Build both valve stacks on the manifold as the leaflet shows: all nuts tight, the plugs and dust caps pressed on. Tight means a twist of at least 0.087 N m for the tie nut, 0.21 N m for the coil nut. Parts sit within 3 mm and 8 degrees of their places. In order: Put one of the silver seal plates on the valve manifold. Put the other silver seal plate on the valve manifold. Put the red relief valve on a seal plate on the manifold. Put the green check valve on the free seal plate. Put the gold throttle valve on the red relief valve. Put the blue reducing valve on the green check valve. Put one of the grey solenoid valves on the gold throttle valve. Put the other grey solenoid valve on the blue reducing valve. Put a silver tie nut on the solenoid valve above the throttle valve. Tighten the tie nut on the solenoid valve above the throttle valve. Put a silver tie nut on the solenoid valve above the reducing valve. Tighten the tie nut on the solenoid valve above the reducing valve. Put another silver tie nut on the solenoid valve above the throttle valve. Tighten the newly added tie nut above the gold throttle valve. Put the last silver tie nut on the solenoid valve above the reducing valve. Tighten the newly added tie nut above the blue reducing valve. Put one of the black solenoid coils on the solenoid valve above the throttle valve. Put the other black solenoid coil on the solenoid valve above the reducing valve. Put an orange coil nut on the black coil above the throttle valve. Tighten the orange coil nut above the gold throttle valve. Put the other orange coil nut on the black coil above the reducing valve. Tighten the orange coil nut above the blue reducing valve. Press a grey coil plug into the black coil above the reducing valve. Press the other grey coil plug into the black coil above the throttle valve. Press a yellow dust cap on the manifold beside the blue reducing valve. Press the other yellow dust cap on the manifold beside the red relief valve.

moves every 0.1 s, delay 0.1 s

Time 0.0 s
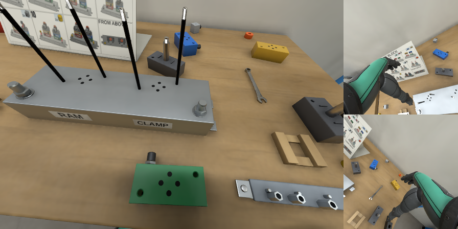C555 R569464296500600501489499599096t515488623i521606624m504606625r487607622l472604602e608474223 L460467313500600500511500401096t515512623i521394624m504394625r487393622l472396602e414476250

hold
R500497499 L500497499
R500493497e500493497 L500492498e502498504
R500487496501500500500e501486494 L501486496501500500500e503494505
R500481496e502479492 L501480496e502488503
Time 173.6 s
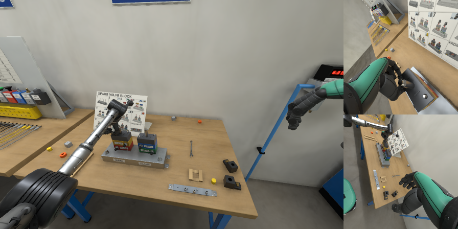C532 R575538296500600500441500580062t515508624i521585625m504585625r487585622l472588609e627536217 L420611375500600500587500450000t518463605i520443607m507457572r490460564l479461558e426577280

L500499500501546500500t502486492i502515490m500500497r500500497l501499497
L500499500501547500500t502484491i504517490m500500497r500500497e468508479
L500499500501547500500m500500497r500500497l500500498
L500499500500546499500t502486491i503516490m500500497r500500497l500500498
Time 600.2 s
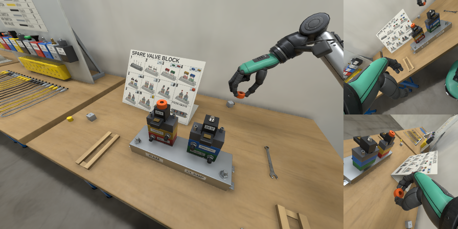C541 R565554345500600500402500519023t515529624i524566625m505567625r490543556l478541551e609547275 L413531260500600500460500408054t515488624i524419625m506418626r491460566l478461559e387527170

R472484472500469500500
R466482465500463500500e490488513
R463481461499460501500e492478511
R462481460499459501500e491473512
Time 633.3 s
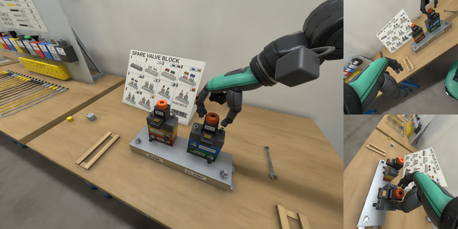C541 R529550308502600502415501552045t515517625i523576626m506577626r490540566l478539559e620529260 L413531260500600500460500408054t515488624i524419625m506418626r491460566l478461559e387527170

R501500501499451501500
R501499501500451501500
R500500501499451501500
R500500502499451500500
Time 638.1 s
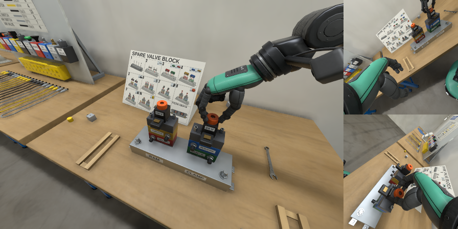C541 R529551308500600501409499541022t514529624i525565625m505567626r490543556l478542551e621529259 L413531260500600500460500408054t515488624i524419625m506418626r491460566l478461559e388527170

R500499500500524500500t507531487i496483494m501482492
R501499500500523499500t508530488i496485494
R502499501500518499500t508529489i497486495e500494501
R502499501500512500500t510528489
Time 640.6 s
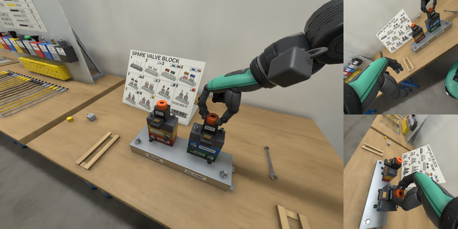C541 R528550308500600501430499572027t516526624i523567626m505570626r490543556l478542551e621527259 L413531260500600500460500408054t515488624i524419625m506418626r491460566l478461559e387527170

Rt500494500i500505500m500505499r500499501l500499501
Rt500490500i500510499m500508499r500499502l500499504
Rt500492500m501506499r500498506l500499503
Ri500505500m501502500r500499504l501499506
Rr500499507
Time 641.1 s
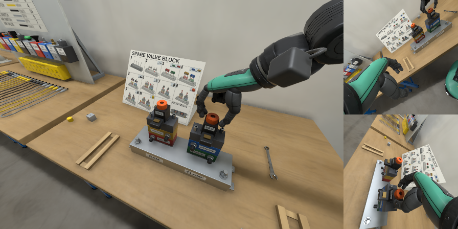C541 R528550308500600501430499572043t516518624i523576625m506577625r490542559l478540554e621527259 L413531260500600500460500408054t515488624i524419625m506418626r491460566l478461559e387527170

Rr500499505l501499504
Rr500499503l500500502
Rr500500502l500500501
Rr500500501
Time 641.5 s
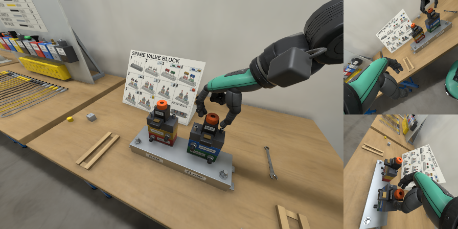C541 R528550308500600501430499572045t516517624i523577625m506576625r490540566l479539559e621527259 L413531260500600500460500408054t515488624i524419625m506418626r491460566l478461559e387527170

hold
R501500500500497500500
R501500500500495500500t499502500i500497500m500497500
R501500500t499508500i500492500m500492500
Rt500512500i501488500m500488500
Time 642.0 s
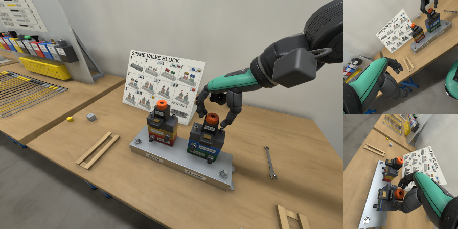C541 R529550308500600501427499568039t515519624i523574625m506573625r490540566l479539559e621528259 L413531260500600500460500408054t515488624i524419625m506418626r491460566l478461559e387527170

Rt500511500i500488500m500489500
Rt500508500i500495500m500500499
Rt500503499i499497499m500495498
Rt502518494i499491497m499489495r500500498l500500498
Rt503524491i498487495m499484494r500500497
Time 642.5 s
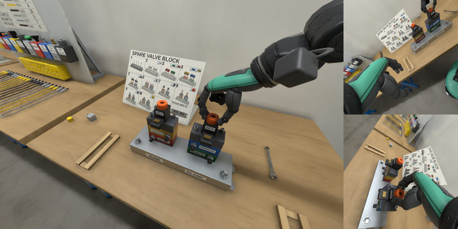C541 R529550308500600501427499568026t515527624i524566626m507569626r490540566l479539559e621528259 L413531260500600500460500408054t515488624i524419625m506418626r491460566l478461559e387527170

Rt502525491i498486495m499484494l501500497
Rt502522492i498488496m500485495r500500497
Rt502524491i498488496m500485494r500500497l501501498
Rt501522492i498489497m500486495l501501498
Rt502524491i498488496m499485494r500500497l500500498
Rt502527489i498486495m499483493l500500498
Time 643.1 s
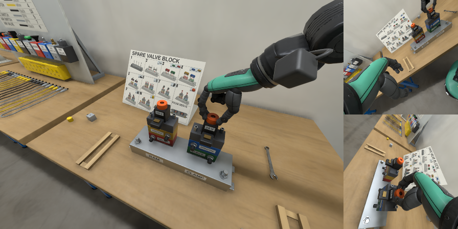C541 R529551308500600501427499568022t516529624i524565625m506568625r490540560l479540554e621528259 L413531260500600500460500408054t515488624i524419625m506418626r491460566l478461559e387527170

Rt501522492i498488496m500485494r500501497l500500498
R501499500t502525491i498487496m500484494l500501498
R501499500501503499500t501523491r500501498l500501498
R502498500501507499500t502527489i498486495m499483493
R501498500501509500500t502530487i497484494m499481492r499501499l500501499
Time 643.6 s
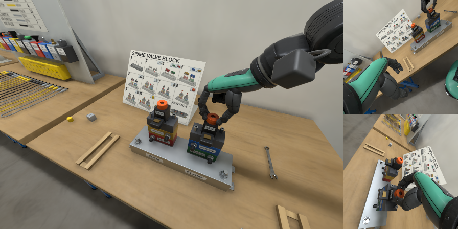C541 R529550308501600502430499571022t515529623i524565625m506568625r490541557l478541552e621527259 L413531260500600500460500408054t515488624i524419625m506418626r491460566l478461559e388527170

R501498500500510500500t503532486i497483494m499480491
R502498501500510500500r499501499
R502498501500510500500r500501499
R502498501500510500500
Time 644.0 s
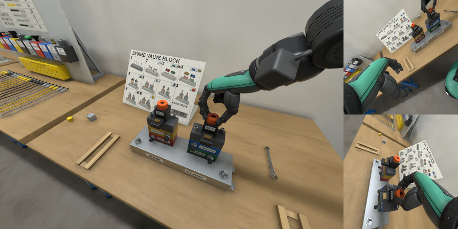C541 R528550307500600501440499580022t512529623i524563625m506569625r490542556l478542551e621527260 L413531260500600500460500408054t515488624i524419625m506418626r491460566l478461559e388527170

R503498502500510499500
R503498502501508499500t509532486i497485495m500479491r500501500
R503498502501506500500
R503498502500505500500
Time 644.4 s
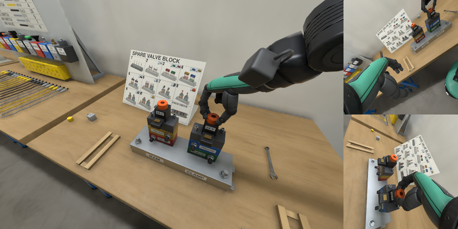C541 R528550307501600501448499585021t510529623i524563625m508569625r490543556l478542551e620526262 L413531260500600500460500408054t515488624i524419625m506418626r491460566l478461559e388527170

R503498501500505500500
R503498501500505499500t511532486m497479491
R504498502500505499500t512531487i497486495
R504498502500505500500
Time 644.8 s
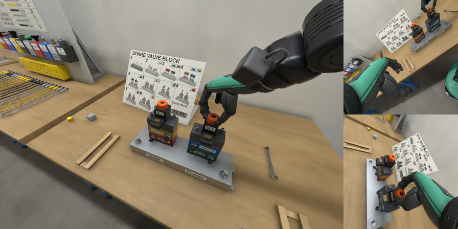C541 R528550307501600501452500588021t510529623i524562625m507569626r490543556l478542551e619526263 L413531260500600500460500408054t515488624i524419625m506418626r491460566l478461559e388527170

R501500500500500500500
hold
Rt513531487i498488495
R502500500500501500500
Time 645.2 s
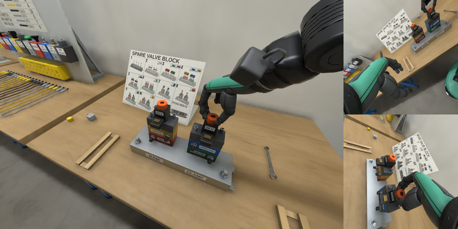C541 R528551307501600501451500587021t511529623i524562625m506569626r490543556l478542551e619526263 L413531260500600500460500408054t515488624i524419625m506418626r491460566l478461559e387527170

hold
R501500500500500500500
hold
hold
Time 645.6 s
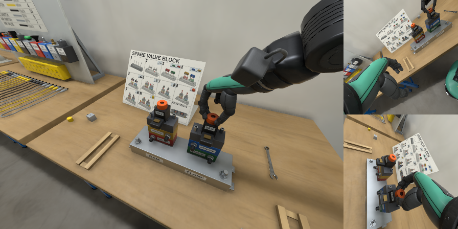C541 R528551307501600501450500587021t513529623i524562624m506569626r490543556l478542551e619526263 L413531260500600500460500408054t515488624i524419625m506418626r491460566l478461559e387527170

hold
R500500500500500500500t512531486
hold
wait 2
Rt512530488m499480492
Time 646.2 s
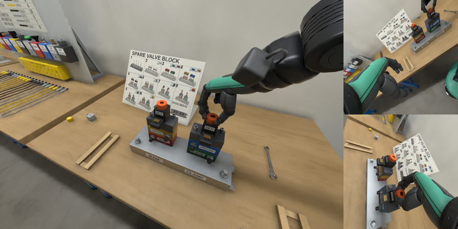C541 R528551307501600501449500586021t513529623i524562624m506569626r490543556l478542551e619526263 L413531260500600500460500408054t515488624i524419625m506418626r491460566l478461559e387527170

Rt506515496i498494498m499490497
Rt500499500i500501500m500499500
Rm500501500
Rt501499500i500502500m500502500
Rt501499500i500502500m500502500
Rt501498500i500503500m500503500
Rt501490500i500511500m500508499r500500503l500500502
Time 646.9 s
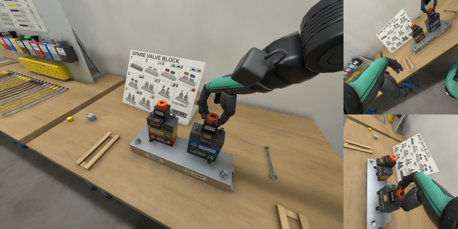C541 R528551307501600501450500587028t513526624i524565624m506572626r490543556l478542551e619526263 L413531260500600500460500408054t515488624i524419625m506418626r491460566l478461559e387527170

Ri500513501m500506500r500500504l501498505
Rt501493501i499509501m500503500r500499504l500499503
Rt501498501m500499500r500498506l501498505
Rr500497504l500499504
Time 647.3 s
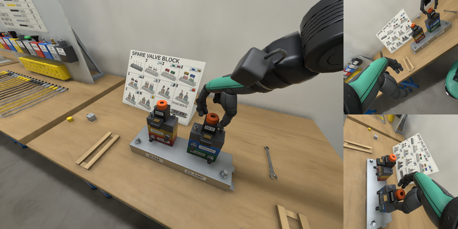C541 R528551307501600501450500587045t514517624i524577625m506577626r490542561l478540555e619526263 L413531260500600500460500408054t515488624i524419625m506418626r491460566l478461559e387527170

Rr500498503
Rr500500502l500500502
Rr500500502
hold
R501492500500501500500
R503481500500502500500
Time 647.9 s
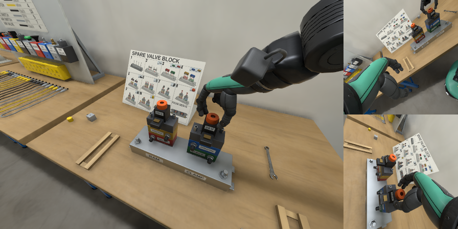C541 R528551307501600501450500587044t514517625i523577625m506577625r490540566l478539559e619526263 L413531260500600500460500408054t515488624i524419625m506418626r491460566l478461559e387527170

R515479507501503500500t501497500i500503500m500503500
R533488516502503501500
R542503528503504502500
R539516539503504502500
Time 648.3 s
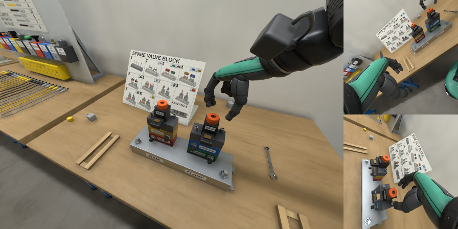C541 R537544312500600503454497589049t515515625i523579625m506579625r490540566l478539559e623528256 L413531260500600500460500408054t515488624i524419625m506418626r491460566l478461559e388527170

R534524547503505501500
R531526550504505501500
R531526550504505501500
R532526549504505501500
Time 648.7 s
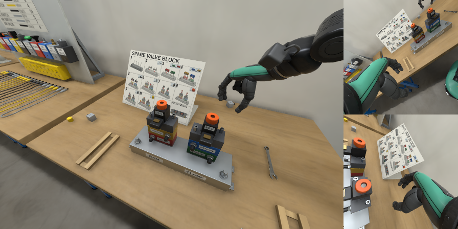C541 R551554331498600507460493591050t515515625i523579625m506580625r490540566l478539559e624532253 L413531260500600500460500408054t515488624i524419625m506418626r491460566l478461559e388527170

R532526549504504501500
R531526549505504501500
R530526550505505502500e495503512
R530526550505505502500e493502515
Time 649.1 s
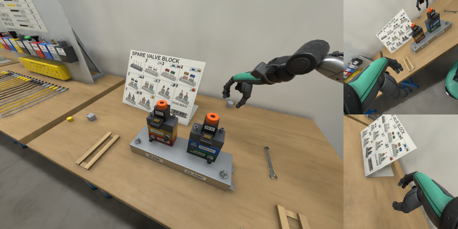C541 R564564352497599512466488593050t515515625i523579625m506580625r490540566l478539559e622534257 L413531260500600500460500408054t515488624i524419625m506418626r491460566l478461559e387527170

R531525550505505501500
R531526549504505501500
R531526549504505501500
R530526550505505501500
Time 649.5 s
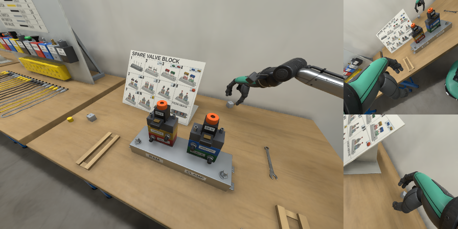C541 R577575373495598517473483595050t515515625i523579625m506580625r490540566l478539559e618536265 L413531260500600500460500408054t515488624i524419625m506418626r491460566l478461559e387527170

R528524547505505501500
R524521541504504501500
R518515531503503501500
R511509521503502500500
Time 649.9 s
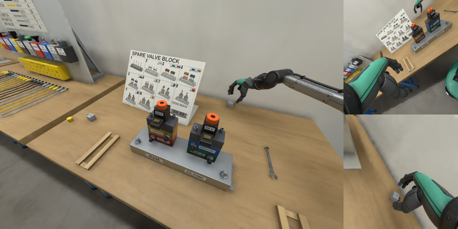C541 R588585391495598521479478595050t515515625i523579625m506580625r490540566l478539559e609541276 L413531260500600500460500408054t515488624i524419625m506418626r491460566l478461559e387527170

R506505511
hold
hold
hold
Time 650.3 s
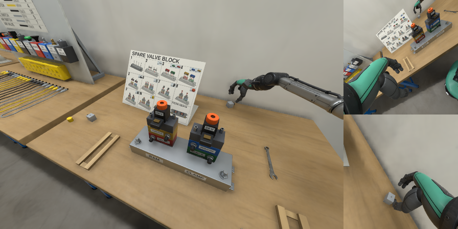C541 R591587395495597523480476595050t515515625i523579625m506580625r490540566l478539559e607542278 L413531260500600500460500408054t515488624i524419625m506418626r491460566l478461559e387527170

hold
R498509501
R498518502t500504500i500497500m500497500e497503503
R498524501t500505500i500498500m500498500
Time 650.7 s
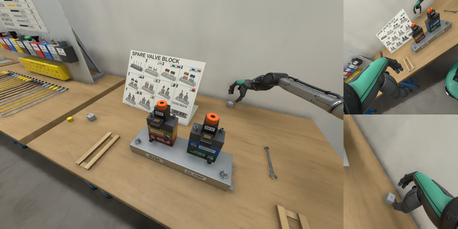C541 R590589396495597524480476595050t515515625i523579625m506580625r490540566l478539559e607543278 L413531260500600500460500408054t515488624i524419625m506418626r491460566l478461559e387527170

R499522501t501517497i500492499m500492498r500500498l501500499
R499519500t500501500i500499500m500499500r500500501l501500500
R500514500t500512498i500493499m500493499r500500499l500500499
R500508499t499493501i500501500m500501501r500500501l500500501
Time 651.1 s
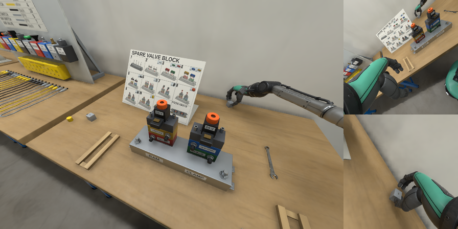C541 R590597396495597524480476595036t516524624i523574625m506575625r490540566l479539559e606545279 L413531260500600500460500408054t515488624i524419625m506418626r491460566l478461559e387527170

R500503500
hold
R500500500500499500500t500502500i500498500m500497500
Rt500510500i500492500m500491500
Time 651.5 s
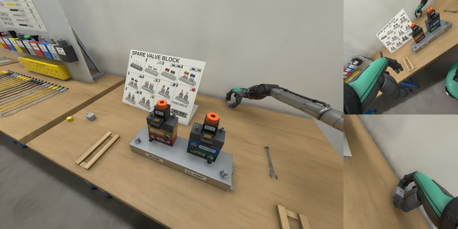C541 R590599396495597524480476595040t515519624i523574625m506575625r490540566l479539560e605546279 L413531260500600500460500408054t515488624i524419625m506418626r491460566l478461559e387527170

Rt500511500i500489500m500488500
Rt500503499i500499500m500499499
Rt501514496i499496499m500495497r500500498l500500498
Rt503528490i498490497m499489495r500500497
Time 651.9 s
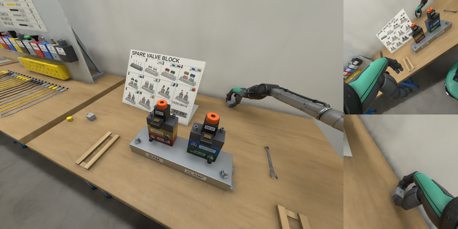C541 R590599396495597524479476595027t515526624i524568625m506568625r490540566l479539560e605546279 L413531260500600500460500408054t515488624i524419625m506418626r491460566l478461559e387527170

Rt504535485i498483494m499483493l501500497
Rt504532486r500500497
Rt504533486i498481494m500482493r500500497l501501498
Rr500500497l500500498
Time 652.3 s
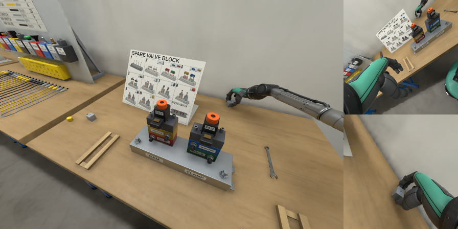C541 R590599396495597524479476595022t515530623i523568625m506567624r490540562l479540557e605546279 L413531260500600500460500408054t515488624i524419625m506418626r491460566l478461559e387527170

Rr500500497l500500498
R500498500t503534485i499483495r500500497l500500498
R501488500500501500500
R502476498500503500500r500501498l500501498
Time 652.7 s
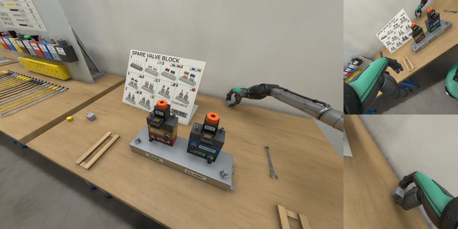C541 R590599396495597523479476595022t515529624i523567625m507566624r490540559l479540554e606545279 L413531260500600500460500408054t515488624i524419625m506418626r491460566l478461559e387527170

R509465493500512500500
R516461488500522500500
R523456484500532500500r499501499l500501498
R528453482500538500500
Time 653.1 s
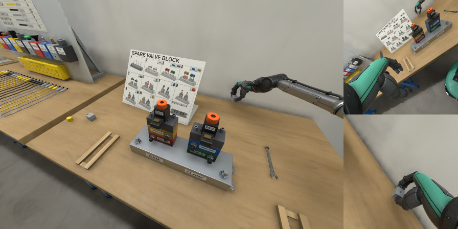C541 R595584392500597524501476597022t515529624i524566625m507566624r490541558l478541552e612538273 L413531260500600500460500408054t515488624i524419625m506418626r491460566l478461559e387527170

R531450481500541499500e505481493
R531450481500542499500t504534485r500501499e498481502
R531450481500542499500e492482508
R530451481499542499500
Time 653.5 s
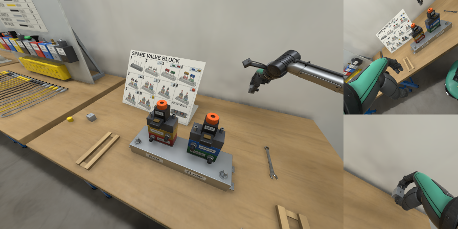C541 R608564384513597521554475580022t515529624i524566625m507566624r490542556l478542551e612531273 L413531260500600500460500408054t515488624i524419625m506418626r491460566l478461559e387527170

R530450481499542499500
R530453481499541499500
R526458484499536499500
R521465487499529500500
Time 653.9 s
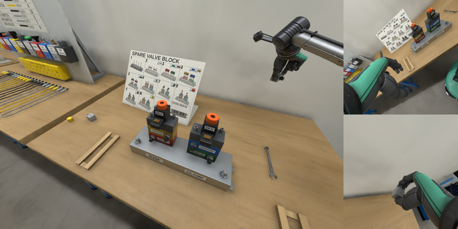C541 R622545376523597511590475537022t515529624i524566625m507566624r490542556l478542551e603524281 L413531260500600500460500408054t515488624i524419625m506418626r491460566l478461559e387527170

R514475491499521500500
R509484494499514500500
R504493497499507499500t505535485r500501500
hold
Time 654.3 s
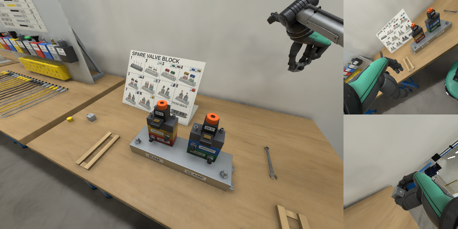C541 R627535372524597503596476511022t515529624i524566625m507566624r490542556l478542551e596519286 L413531260500600500460500408054t515488624i524419625m506418626r491460566l478461559e387527170

R500500499
hold
Rt505534485m498484494
hold
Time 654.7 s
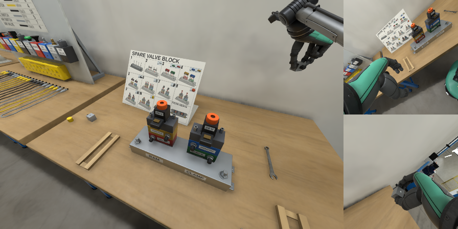C541 R627535372525597503596475511022t515529624i524567625m507566624r490543556l478542551e596519286 L413531260500600500460500408054t515488624i524419625m506418626r491460566l478461559e387527170

B500502499
B500506497
B499511495
B498516493
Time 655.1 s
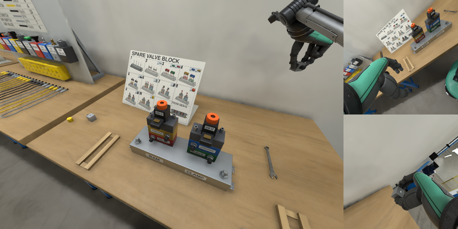C541 R627536372524597503596475511022t516529624i524567625m506566625r490543556l478542551e595519285 L413531260500600500460500408054t515488624i524419625m506418626r491460566l478461559e386527170

B498521491
B498527489
B498531487
B498536484
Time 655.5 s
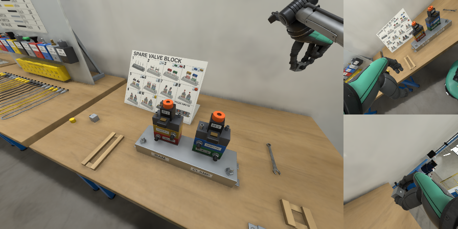C541 R627536372524597503596475511022t516529624i524567625m506566625r490543556l478542551e594519285 L413531260500600500460500408054t515488624i524419625m506418626r491460566l478461559e385527170

B498540482
B497545481
Rt504533485m500485494 B497548480
B497552478
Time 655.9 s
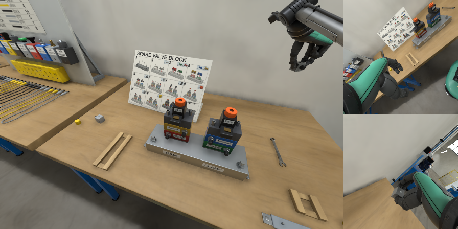C541 R627536372525597503596475511022t516529624i524567625m506566625r490543556l478542551e593519284 L413531260500600500460499408054t515488624i524419625m506418626r491460566l478461559e384527170

B497555476
B496558475
B496560474
B496562473
